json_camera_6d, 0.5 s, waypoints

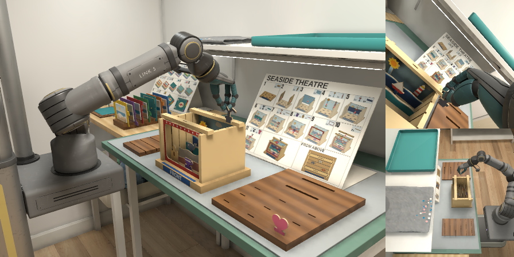R 88 -60 922, 13 90 41, 82 -33 47, 0, tips 13 36 103, 19 46 106, 4 48 105. Base. Camera 445, -2 -96 -29
{"arm": {"position": [0.088, -0.060, 0.922], "rotation": [-0.564, -0.273, 0.779, 0.815, -0.334, 0.473], "gripper": 0.000, "thumb": [0.013, 0.036, 0.103], "index": [0.019, 0.046, 0.106], "middle": [0.004, 0.048, 0.105]}, "base": [0.000, 0.000, 0.000]}

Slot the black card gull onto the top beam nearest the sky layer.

{"arm": {"position": [0.062, -0.104, 1.018], "rotation": [-0.541, -0.366, 0.757, 0.833, -0.354, 0.424], "gripper": 0.000, "thumb": [0.014, 0.046, 0.099], "index": [0.018, 0.040, 0.103], "middle": [0.003, 0.045, 0.104]}, "base": [0.000, 0.000, 0.000]}
